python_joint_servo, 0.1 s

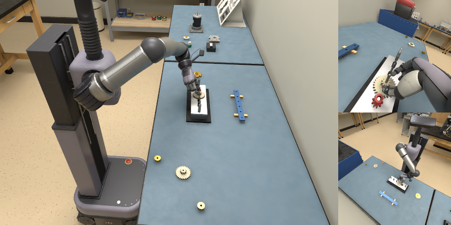R joints 126 -14 57 83 106 97 4, 477 72 75, 48 -6 -87, -9 -100 2, 17, tips 12 18 104, 13 60 106, 5 36 62, -8 34 55. Torso joints 676. Base. Camera 414 -879 770, -5 75 -66, 100 8 0
arm.servo_j([2.205, -0.236, 1.002, 1.456, 1.849, 1.699, 0.076])
arm.gripper.move(0.017)
arm.move_thumb(0.012, 0.018, 0.104)
arm.move_index(0.013, 0.060, 0.106)
arm.move_middle(0.005, 0.036, 0.062)
arm.move_ring(-0.008, 0.034, 0.055)
torso.move(0.676)
base.move(0.000, 0.000, 0.000)

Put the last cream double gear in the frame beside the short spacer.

arm.servo_j([2.273, -0.159, 1.030, 1.572, 1.878, 1.717, 0.108])
arm.gripper.move(0.021)
arm.move_thumb(0.012, 0.015, 0.104)
arm.move_index(0.013, 0.063, 0.105)
arm.move_middle(0.005, 0.036, 0.061)
